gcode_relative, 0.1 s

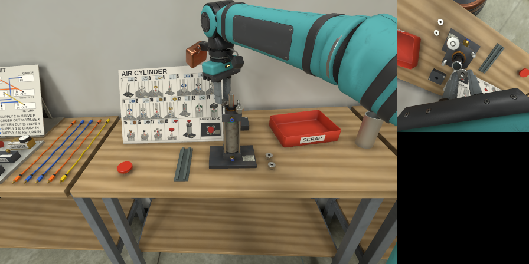R 612 157 227, 0 0 -100, -47 88 0, 22. Base. Camera -18 317 539, 83 -10 -56, -17 -98 -9

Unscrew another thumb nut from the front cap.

G91 G1 X-0.3 Y0.8 Z0.0 A0.0 B-0.1 C12.1 S16.6
